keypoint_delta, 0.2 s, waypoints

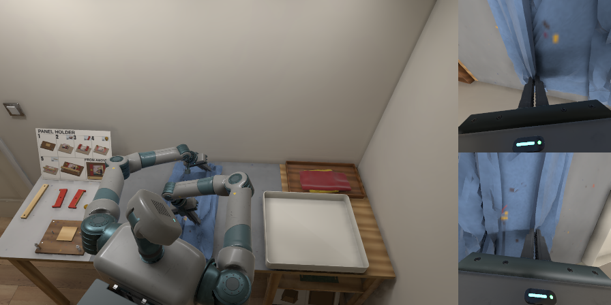R -140 1309 824, 41 91 -3, 91 -41 -4, 5. L -104 1311 1185, 46 83 31, -89 45 13, 5. Base. Camera 1349, 1 70 71, 100 -2 0

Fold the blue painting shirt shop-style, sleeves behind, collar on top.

R493504499506497502497501502 L493503501505497499497501500 B500500500
